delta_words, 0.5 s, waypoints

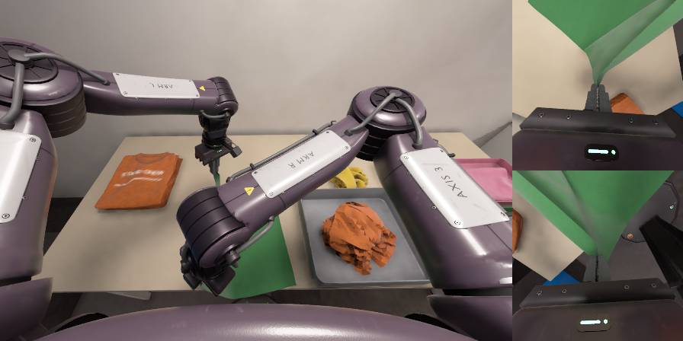R -129 491 93, -28 96 3, 73 24 -64, 2. L -152 492 414, -18 98 -5, -67 -16 -72, 2. Base. Head 0 50. Camera 724, -1 77 64, 100 1 0

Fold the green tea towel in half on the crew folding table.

R left 6 up 5 near 1 tipnear 1 ccw 2 close 2 L left 6 up 5 near 1 tipaway 0 close 2 B500500500
